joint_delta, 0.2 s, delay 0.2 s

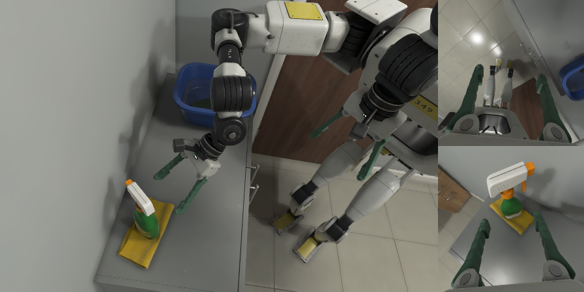R joints 116 39 -83 97 -72 -38 144, 752 -279 174, 65 -5 -76, -9 -100 0, 103. L joints 160 -5 -90 92 -84 39 -171, 430 -57 373, 0 0 -100, 0 -100 0, 124. Torso joints 406. Camera 925 15 861, -45 -40 -80, -78 62 12

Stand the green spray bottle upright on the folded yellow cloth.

R506500504508480505516500
